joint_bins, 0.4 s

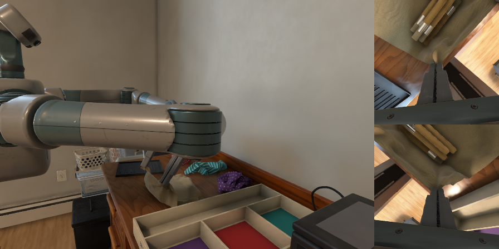R joints 91 48 -94 105 -60 100 -153, 457 -255 99, -54 8 -84, 41 -84 -35, 2. L joints 93 9 -97 89 126 -86 37, 455 -74 98, -54 -8 -83, -52 -75 41, 2. Torso joints 581. Base. Camera 158 -876 423, 52 84 -18, 85 -52 2

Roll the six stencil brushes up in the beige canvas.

122 113 128 91 131 143 110 2 119 119 130 88 134 106 102 0 128 128 128 128
